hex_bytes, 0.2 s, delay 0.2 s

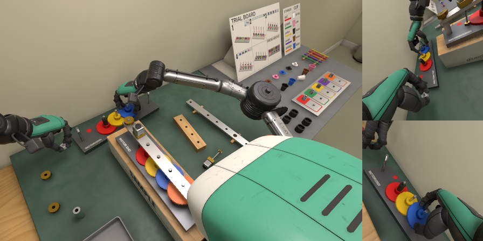R -157 560 540, -5 100 2, -91 -5 41, 42, tips 15 18 124, 23 75 126, 6 75 125, -10 41 65, -21 39 59. L -314 536 349, 1 100 2, -41 2 -91, 8, tips 15 -32 125, 24 -51 125, 6 -58 126, -10 -42 58, -22 -41 53. Base. Camera 621, 6 75 66, 100 -8 0

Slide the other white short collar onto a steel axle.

8008077828008008009028008008008008008008008008008017F4809800800800800800800800800800FFF800800800800800800800800800800800800800800800800800800
